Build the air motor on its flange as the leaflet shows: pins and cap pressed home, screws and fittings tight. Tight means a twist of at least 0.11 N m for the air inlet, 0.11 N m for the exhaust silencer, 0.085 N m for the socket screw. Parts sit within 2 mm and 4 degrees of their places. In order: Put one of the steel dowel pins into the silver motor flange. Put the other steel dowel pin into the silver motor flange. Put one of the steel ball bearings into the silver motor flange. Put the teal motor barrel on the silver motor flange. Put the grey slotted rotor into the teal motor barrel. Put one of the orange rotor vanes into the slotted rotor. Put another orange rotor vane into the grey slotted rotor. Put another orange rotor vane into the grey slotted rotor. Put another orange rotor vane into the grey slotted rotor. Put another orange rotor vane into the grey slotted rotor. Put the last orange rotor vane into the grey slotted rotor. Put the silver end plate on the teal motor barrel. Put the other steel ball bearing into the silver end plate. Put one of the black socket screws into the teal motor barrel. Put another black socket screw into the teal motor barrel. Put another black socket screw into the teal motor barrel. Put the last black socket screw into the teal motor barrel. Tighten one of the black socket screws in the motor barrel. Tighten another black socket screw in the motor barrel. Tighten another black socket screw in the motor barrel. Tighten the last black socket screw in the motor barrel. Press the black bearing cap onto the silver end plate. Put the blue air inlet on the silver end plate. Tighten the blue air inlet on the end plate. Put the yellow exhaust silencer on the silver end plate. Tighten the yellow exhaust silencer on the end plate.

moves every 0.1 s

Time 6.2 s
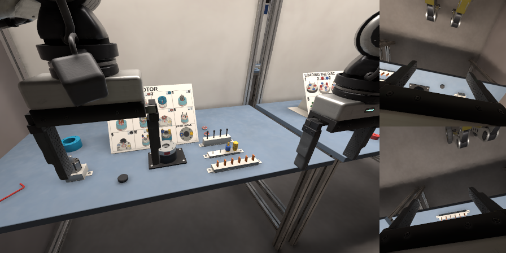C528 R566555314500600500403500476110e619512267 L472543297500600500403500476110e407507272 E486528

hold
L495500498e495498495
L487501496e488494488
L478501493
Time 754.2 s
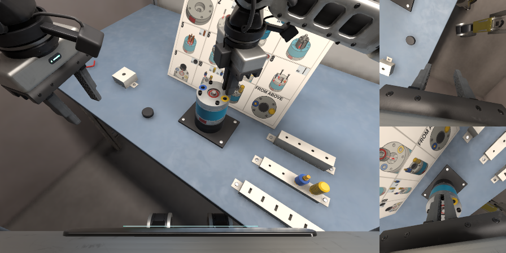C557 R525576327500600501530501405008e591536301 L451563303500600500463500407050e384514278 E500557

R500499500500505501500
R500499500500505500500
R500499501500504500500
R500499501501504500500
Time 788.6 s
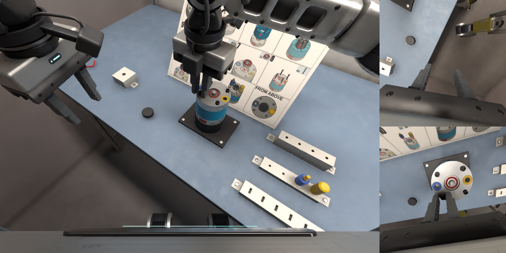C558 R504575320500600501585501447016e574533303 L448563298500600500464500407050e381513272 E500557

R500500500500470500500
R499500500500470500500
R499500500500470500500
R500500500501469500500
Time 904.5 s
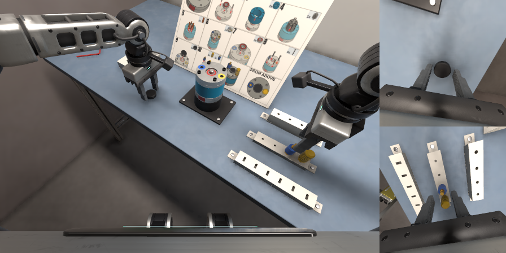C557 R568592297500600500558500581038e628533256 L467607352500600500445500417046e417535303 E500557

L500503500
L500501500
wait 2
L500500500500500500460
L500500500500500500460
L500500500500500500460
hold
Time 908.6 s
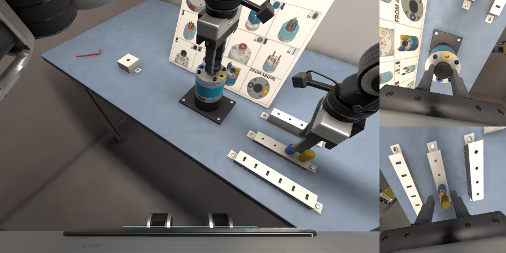C557 R569592297500600500558500581038e628532256 L517573344500600500445500416035e454518308 E500557

L497501501
L497502501
L497502501
hold
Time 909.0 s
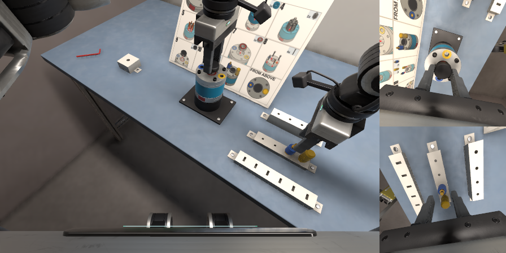C557 R569592297500600500558500581038e628532256 L515573344500600500445500416035e453519309 E500557

hold
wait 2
L501501500
L501502500
L500502501
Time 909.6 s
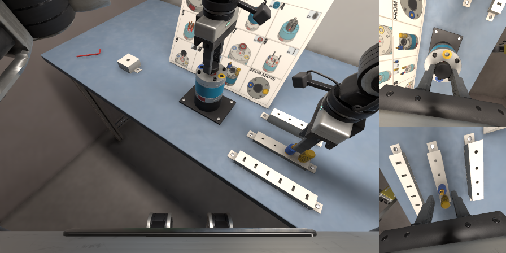C557 R569592297500600500558500581038e628532256 L515574344500600500445500416035e453519309 E500557

L500502501
L500502500
L500502499
L500502500
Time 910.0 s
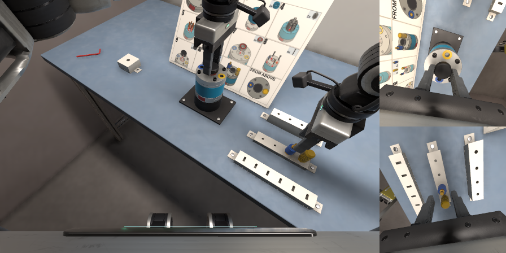C557 R569592297500600500558500581038e628532256 L515575344500600500445500416035e453519309 E500557

L500502500
L500502499
hold
L500501500
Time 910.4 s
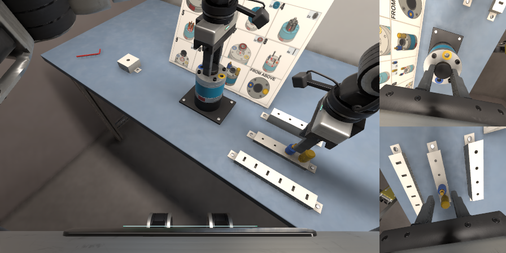C557 R569592297500600500558500581038e628532256 L515576344500600500445500416035e453520309 E500557

L500502501
hold
L500501501
L500502501
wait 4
L500504500
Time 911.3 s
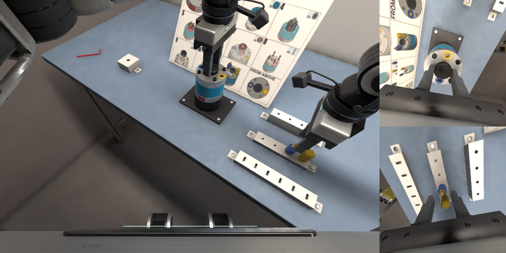C557 R569592297500600500558500581038e628532256 L515576345500600500445500416035e453520309 E500557

L500507500
L500509500
L500510501
L500511501
hold
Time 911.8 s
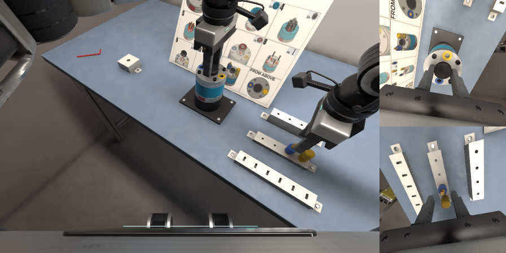C557 R569592297500600500558500581038e628533256 L516576345500600500445500416035e453520309 E500557

L500512501
hold
hold
hold
hold
hold
L500512501
hold
hold
hold
hold
hold
L500513501
hold
L500512501
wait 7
L500505501
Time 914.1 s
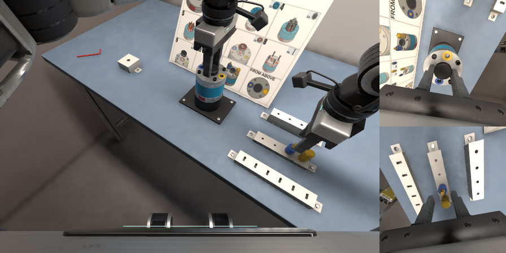C557 R569592297500600500558500581038e628533256 L516577345500600500445500416035e453521309 E500557

L500508501
L500508501500501500500
L500507501
hold
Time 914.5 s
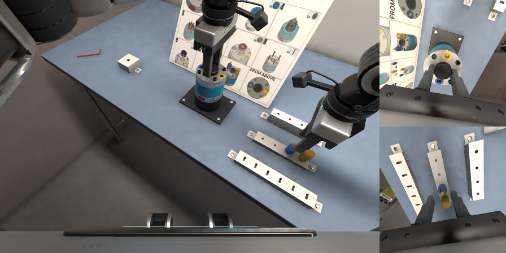C557 R569592297500600500558500581038e628532256 L516577345500600500445500417035e453520309 E500557

hold
hold
hold
hold
L500506501
hold
hold
L500505501
hold
hold
L499504502
hold
hold
hold
hold
L499503502
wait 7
L499502501
hold
L499501501
hold
hold
hold
L499500501
L499499501
hold
hold
hold
hold
hold
L499498501
L500498502
L500500500
hold
hold
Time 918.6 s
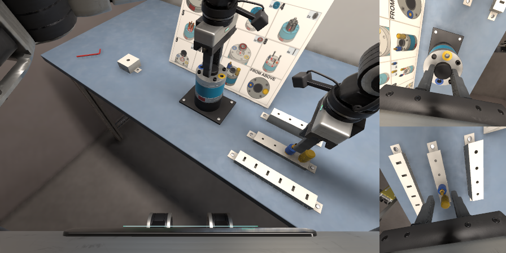C557 R569592297500600500558500581038e628532256 L515577344500600500444500417035e453520309 E500557

hold
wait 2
L500500500500500500514
L500500500500500500511
hold
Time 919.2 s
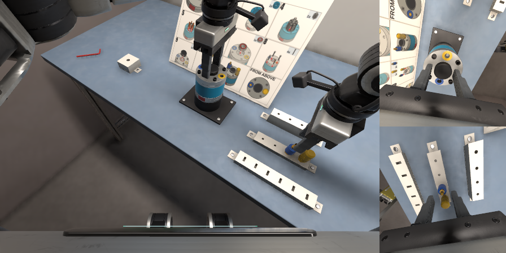C557 R569592297500600500558500581038e628532256 L515577344500600500444500417046e453520309 E500557

hold
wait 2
L500497500
R500501500 L500492500
R500503500 L500483499
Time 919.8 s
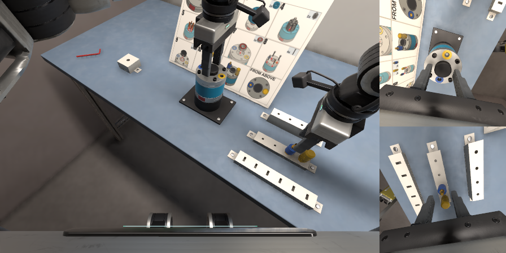C557 R569592297500600500558500581038e628533256 L515574344500600500444500417046e453519309 E500557

R500505500500500500503 L497477499500500500505
R500506500 L485478497500499500500
R500508500500500500495 L472483496
R499509500 L462489497500498500500
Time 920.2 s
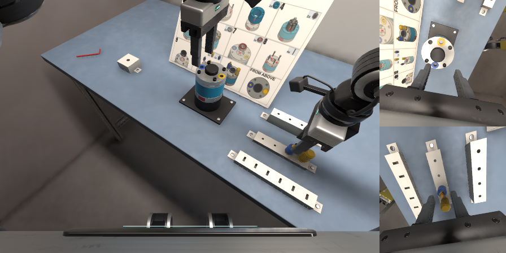C557 R568596297500600500558500581037e628533256 L507565343500600501445501416051e446515308 E500557

R499509500 L457493497500497500500
R500509500 L455495496499497500500
R499509499 L455495495499498500505
R499509499 L456496494500498500500
